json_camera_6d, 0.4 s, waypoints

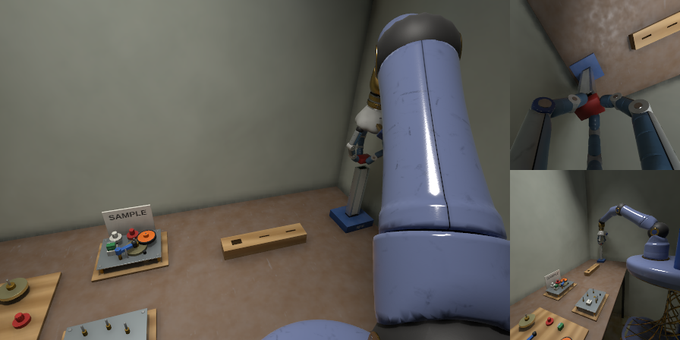R 296 -36 780, -8 83 55, -80 -39 47, 25, tips 0 -21 144, 13 9 144, -21 11 145. Base. Camera 586, 2 -87 -50
{"arm": {"position": [0.296, -0.036, 0.780], "rotation": [-0.600, 0.399, -0.694, -0.796, -0.385, 0.467], "gripper": 0.025, "thumb": [0.000, -0.021, 0.144], "index": [0.013, 0.009, 0.144], "middle": [-0.021, 0.011, 0.145]}, "base": [0.000, 0.000, 0.000]}

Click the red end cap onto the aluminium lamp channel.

{"arm": {"position": [0.301, -0.029, 0.785], "rotation": [-0.601, 0.403, -0.690, -0.795, -0.386, 0.467], "gripper": 0.010, "thumb": [-0.001, -0.006, 0.137], "index": [0.008, 0.008, 0.142], "middle": [0.002, -0.009, 0.128]}, "base": [0.000, 0.000, 0.000]}
